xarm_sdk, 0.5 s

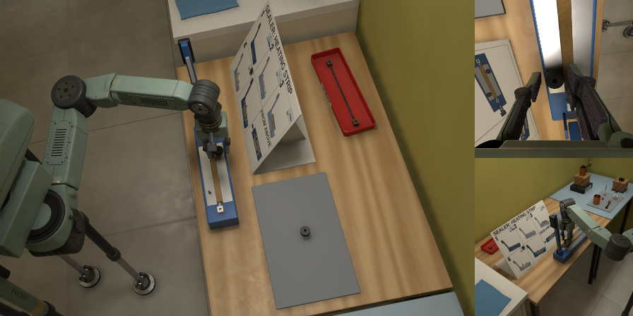R 526 369 88, 0 0 -100, -97 -25 0, 38. Base. Camera 883 -335 1351, -20 46 -86, 97 21 -12
arm.set_servo_cartesian([525.5, 368.5, 88.4, 179.8, 0.0, -75.8])
arm.set_gripper_position(268)
base.move(0.0, 0.0, 0.0)

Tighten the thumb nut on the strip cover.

arm.set_servo_cartesian([524.7, 369.5, 88.3, 179.7, 0.1, -17.3])
